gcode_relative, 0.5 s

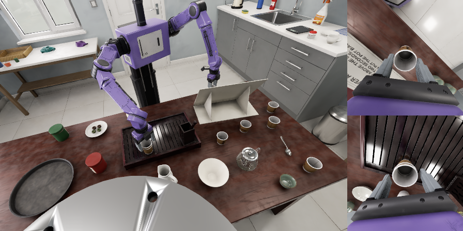R 618 -424 119, 0 0 -100, -12 99 0, 78. L 495 263 86, 1 0 -100, -13 99 0, 59. Base. Camera 1144 -598 834, -58 41 -70, 64 76 -8

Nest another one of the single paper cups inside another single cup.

T1 G91 G1 X-1.0 Y0.8 Z68.8
T2 G91 G1 X0.7 Y-0.5 Z117.1 A0.0 B0.0 C0.0 S58.0
